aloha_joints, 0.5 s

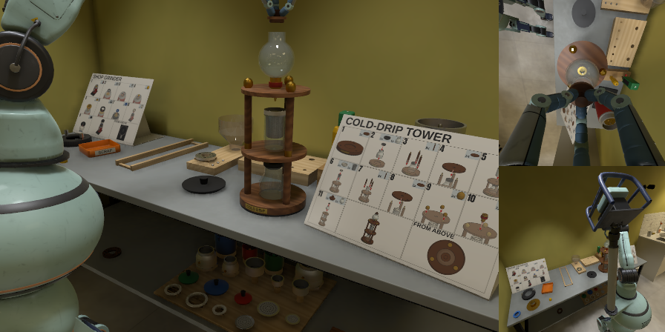R joints 29 25 55 4 94 -4, 488 -251 514, 0 0 -100, 91 -41 0, 13, tips 0 -14 146, 11 7 145, -14 7 146. Torso joints 280. Base. Camera -401 -742 473, 79 51 -34, 54 -84 0
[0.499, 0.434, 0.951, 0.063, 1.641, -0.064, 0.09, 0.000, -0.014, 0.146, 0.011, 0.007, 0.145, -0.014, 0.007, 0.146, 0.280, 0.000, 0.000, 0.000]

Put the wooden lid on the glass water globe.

[0.500, 0.430, 0.999, 0.062, 1.596, -0.068, 0.00, -0.001, -0.004, 0.141, 0.002, 0.001, 0.140, -0.002, -0.002, 0.138, 0.280, 0.000, 0.000, 0.000]
